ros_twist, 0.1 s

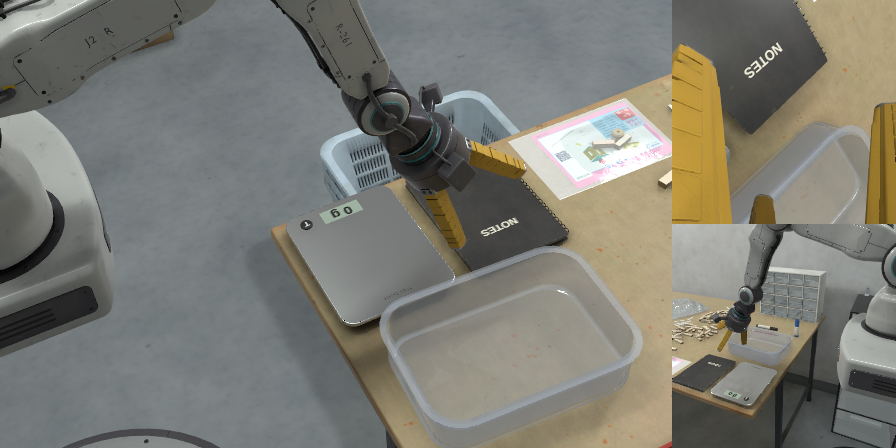R 626 -48 122, 52 -5 -85, 80 -32 50, 101. Camera 132 -848 1054, 24 65 -72, 90 -42 -8

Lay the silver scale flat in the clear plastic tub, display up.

twist: {linear: {x: 0.068, y: 0.048, z: -0.157}, angular: {x: 0.34, y: -0.13, z: -0.51}}
gripper: {position: 0.101}
